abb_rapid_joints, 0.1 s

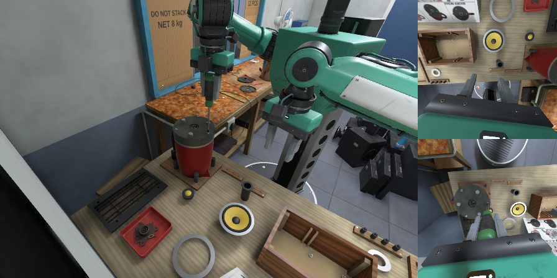R joints 113 9 -95 81 112 -92 40, 579 50 365, 1 0 -100, -52 85 0, 29. L joints 96 58 -80 115 -81 102 -110, 505 284 297, 0 0 -100, 20 -98 0, 50. Torso joints 599. Base. Camera 837 516 602, -39 -69 -61, -88 46 4
T_ROB_R: MoveAbsJ [113.1,9.5,-95.4,81.4,112.2,-91.6,39.6], vmax, fine, tool0;
T_ROB_R: g_MoveTo 29.0;
T_ROB_L: MoveAbsJ [96.2,58.2,-80.4,115.5,-80.7,102.0,-110.1], vmax, fine, tool0;
T_ROB_L: g_MoveTo 50.2;
Set_torso [599.4];
Set_base [0.0,0.0,0.0];

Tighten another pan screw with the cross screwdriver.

T_ROB_R: MoveAbsJ [115.1,9.0,-98.6,81.5,114.5,-89.4,65.2], vmax, fine, tool0;
T_ROB_R: g_MoveTo 0.0;
T_ROB_L: MoveAbsJ [96.3,58.2,-80.3,115.3,-80.6,102.1,-110.2], vmax, fine, tool0;
Set_torso [598.0];
Set_base [0.0,-0.1,0.0];
